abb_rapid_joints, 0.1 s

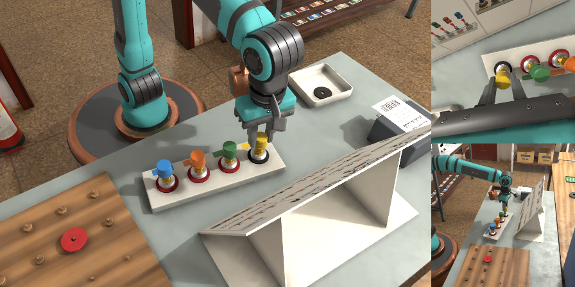R joints 20 5 98 0 77 -165, 663 -221 83, 0 0 -100, -57 -82 0, 29. Camera 866 -694 664, -36 54 -76, 83 55 -1
MoveAbsJ [20.1,4.8,98.2,-0.1,76.9,-165.3], vmax, fine, tool0;
g_MoveTo 29.0;

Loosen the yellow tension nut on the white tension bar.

MoveAbsJ [20.1,4.9,98.2,-0.1,77.0,-165.3], vmax, fine, tool0;
g_MoveTo 43.0;
